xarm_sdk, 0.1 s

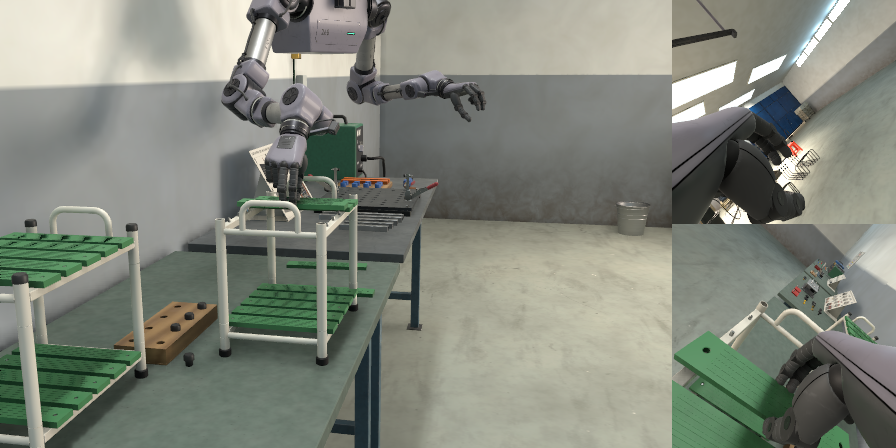R 463 -631 293, -2 -2 -100, 46 -89 1, 36, tips 15 17 124, 22 68 125, 5 69 125, -12 43 55, -28 40 51. L 393 284 432, 62 -11 -78, -74 24 -63, 43, tips 15 -18 124, 23 -76 126, 5 -75 126, -11 -40 66, -27 -38 60. Base. Camera 1444 -1697 556, -62 76 -21, 78 63 0
right.set_servo_cartesian([463.4, -631.5, 292.6, 179.4, 1.9, 27.1])
right.set_gripper_position(322)
right.move_thumb(15.0, 17.3, 124.3)
right.move_index(22.4, 68.5, 125.2)
right.move_middle(5.0, 68.7, 124.9)
right.move_ring(-11.8, 42.6, 55.5)
right.move_little(-27.7, 39.9, 50.5)
left.set_servo_cartesian([392.7, 283.9, 432.1, -141.0, 3.6, -104.9])
left.set_gripper_position(379)
left.move_thumb(14.8, -17.8, 124.2)
left.move_index(23.1, -75.9, 125.6)
left.move_middle(5.0, -75.4, 125.6)
left.move_ring(-11.3, -39.7, 65.8)
left.move_little(-27.0, -37.6, 59.5)
base.move(0.0, 0.0, 0.0)

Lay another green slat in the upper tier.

right.set_servo_cartesian([463.5, -631.2, 292.3, 179.8, 1.8, 27.2])
right.set_gripper_position(191)
right.move_thumb(17.8, 43.2, 118.3)
right.move_index(21.4, 55.5, 121.4)
right.move_middle(5.0, 57.8, 120.9)
right.move_ring(-11.6, 42.2, 55.9)
right.move_little(-27.4, 39.7, 50.8)
left.set_servo_cartesian([392.8, 283.9, 432.2, -141.0, 3.6, -104.9])
left.set_gripper_position(377)
left.move_thumb(14.8, -17.6, 124.2)
left.move_index(23.4, -75.9, 125.6)
left.move_middle(5.0, -75.5, 125.6)
left.move_ring(-11.6, -40.4, 65.2)
left.move_little(-27.2, -37.6, 59.0)
base.move(0.2, 0.3, 0.0)
